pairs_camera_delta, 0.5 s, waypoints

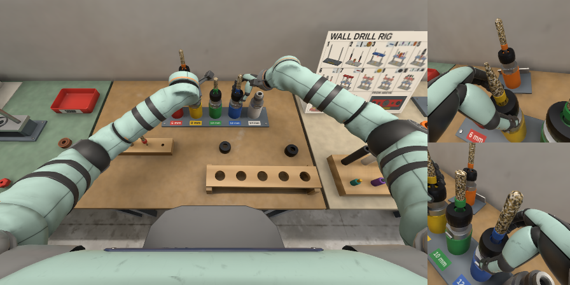R 91 -177 643, -43 54 72, -25 -84 48, 48, tips 12 9 105, 20 70 106, 5 70 106. L -77 -182 638, 34 14 93, 71 61 -35, 48, tips 13 -8 105, 21 -70 105, 5 -69 105. Base. Head 0 56. Camera 1395, 0 -49 -87

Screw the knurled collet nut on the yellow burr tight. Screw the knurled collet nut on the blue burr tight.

R: position x=-1 y=-5 z=-2 rotation rx=+0.5 ry=-13.4 rz=-20.7 grip=-22 thumb thumb_x=+0 thumb_y=+3 thumb_z=+0 index index_x=+0 index_y=-5 index_z=+0 middle middle_x=+0 middle_y=-8 middle_z=+0 | L: position x=+1 y=+3 z=+0 rotation rx=-0.3 ry=-13.3 rz=-22.3 grip=-6 thumb thumb_x=+0 thumb_y=-2 thumb_z=+0 index index_x=+0 index_y=+8 index_z=+0 middle middle_x=+0 middle_y=+3 middle_z=+0 | base forward=+0 left=+0 turn_left=+0.0
